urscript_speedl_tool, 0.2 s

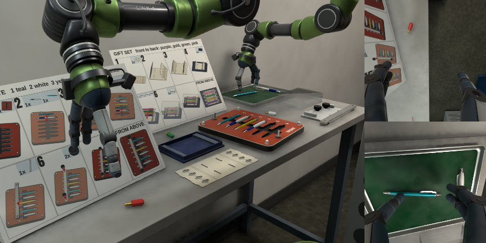R 291 400 1575, 11 99 10, 73 -15 67, 84, tips 0 -51 145, 12 50 147, -12 50 147. L -150 261 563, 0 100 0, 58 0 -82, 126, tips 0 75 145, 12 -74 147, -12 -74 147. Base. Camera 449, 0 34 94, 100 1 0

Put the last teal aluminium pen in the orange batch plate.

speedl(in_tool([-0.023, -0.102, -0.001, -0.01, -0.07, 0.48]), a=5) # right
rq_move(83) # right
set_thumb([0.000, 0.000, 0.000]) # right
set_index([0.000, 0.000, 0.000]) # right
set_middle([0.000, 0.000, 0.000]) # right
speedl(in_tool([0.000, 0.000, 0.000, 0.00, 0.00, 0.00]), a=5) # left
rq_move(0) # left
set_thumb([0.000, 0.000, 0.000]) # left
set_index([0.000, 0.000, 0.000]) # left
set_middle([0.000, 0.000, 0.000]) # left
set_base([0.000, 0.000, 0.00])
